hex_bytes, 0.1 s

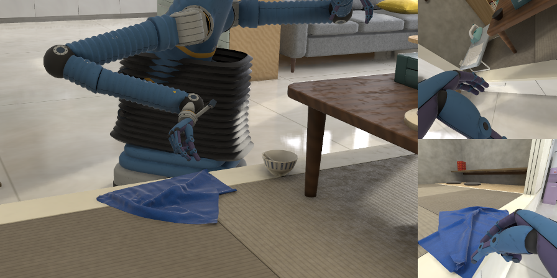R -35 695 1875, 36 68 -64, -74 -21 -64, 7, tips 16 25 144, 15 61 142, 6 34 79, -9 31 71. L 551 322 2448, 0 100 0, -94 0 33, 116, tips 15 27 139, 23 -111 142, 6 -111 142, -10 -112 137. Camera 749, 1 32 95, 100 -2 0

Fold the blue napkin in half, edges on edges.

80180C804800800800EFA8017EC80080081C7FC7FD80280C800800800800800800800800800000800800800800800800800800800800800800
